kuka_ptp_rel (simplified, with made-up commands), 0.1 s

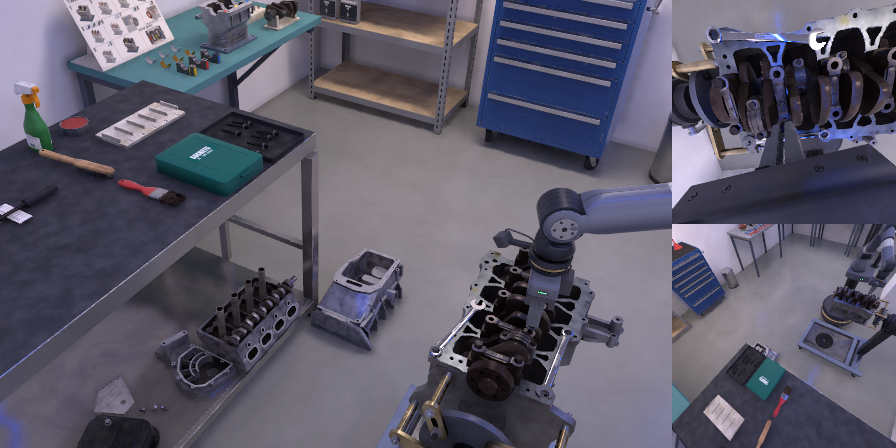R joints -19 44 59 0 77 -168, 582 181 1039, 0 0 -100, 13 -99 0, 6. Torso joints 530. Base. Camera 525 1099 1864, 36 -72 -60, -89 -45 2

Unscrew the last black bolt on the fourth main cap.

PTP_REL {A1 -0.06, A2 -0.02, A3 -0.10, A4 -0.11, A5 0.20, A6 4.28}
GRIP(7.8)
